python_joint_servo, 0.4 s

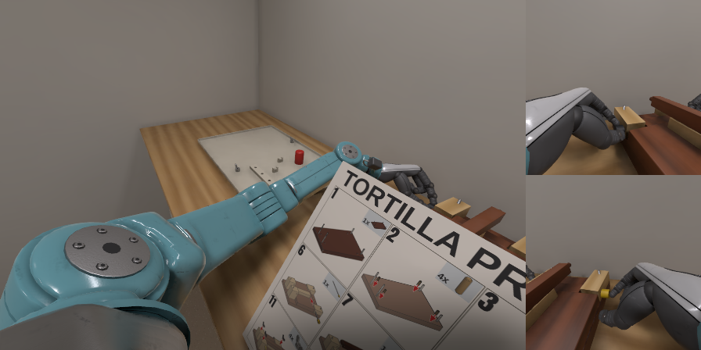R joints 94 12 -85 66 55 -37 90, 712 64 45, 10 70 -71, 99 -14 0, 17, tips 15 24 124, 15 69 125, 7 44 74. L joints 70 33 -25 47 100 -55 -12, 735 287 48, 16 -79 -59, -97 0 -26, 3, tips 15 -34 124, 16 -58 125, 7 -45 63. Torso joints 193. Base. Head 60 31. Camera 163 78 409, 43 74 -52, 87 -50 0
right.servo_j([1.641, 0.208, -1.487, 1.150, 0.954, -0.653, 1.578])
right.gripper.move(0.017)
right.move_thumb(0.015, 0.024, 0.124)
right.move_index(0.015, 0.069, 0.125)
right.move_middle(0.007, 0.044, 0.074)
left.servo_j([1.216, 0.584, -0.429, 0.818, 1.742, -0.961, -0.212])
left.gripper.move(0.003)
left.move_thumb(0.015, -0.034, 0.124)
left.move_index(0.016, -0.058, 0.125)
left.move_middle(0.007, -0.045, 0.063)
torso.move(0.193)
base.move(0.000, 0.000, 0.000)
head.move(1.048, 0.545)

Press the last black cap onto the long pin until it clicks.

right.servo_j([1.637, 0.232, -1.482, 1.169, 0.970, -0.647, 1.556])
right.move_index(0.015, 0.070, 0.125)
left.servo_j([1.229, 0.580, -0.421, 0.779, 1.751, -0.980, -0.243])
left.gripper.move(0.000)
left.move_thumb(0.018, -0.048, 0.120)
left.move_index(0.018, -0.045, 0.120)
